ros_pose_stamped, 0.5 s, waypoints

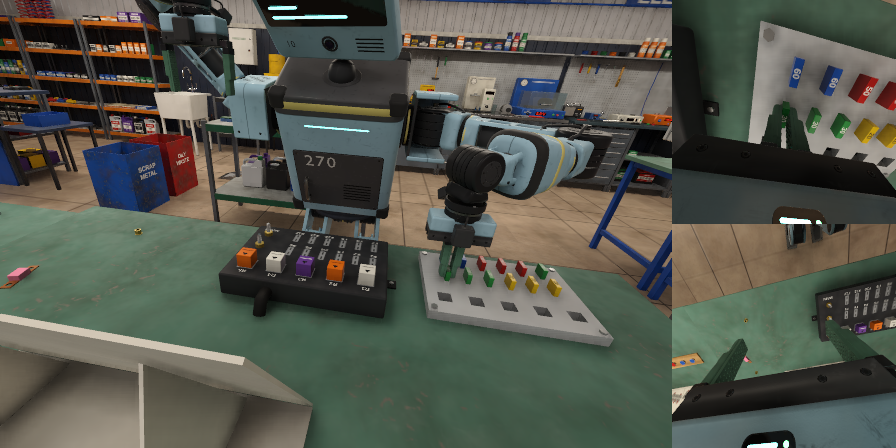R 350 -253 335, 0 0 -100, 0 100 0, 110. L 439 283 35, 0 0 -100, 0 100 0, 8. Base. Camera 969 126 371, -89 -12 -44, -17 98 6
right_pose: {position: {x: 0.3502, y: -0.2531, z: 0.3348}, orientation: {x: 0.000, y: -1.000, z: 0.000, w: 0.000}}
right_gripper: {position: 0.1100}
left_pose: {position: {x: 0.4387, y: 0.2831, z: 0.0354}, orientation: {x: 0.001, y: 1.000, z: 0.000, w: 0.001}}
left_gripper: {position: 0.0078}
base: {forward: 0.0000, left: 0.0000, turn_left: 0.000}

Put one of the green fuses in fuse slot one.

left_pose: {position: {x: 0.4408, y: 0.2716, z: 0.0972}, orientation: {x: 0.001, y: 1.000, z: 0.000, w: 0.000}}
left_gripper: {position: 0.0000}
base: {forward: -0.0002, left: 0.0002, turn_left: 0.000}
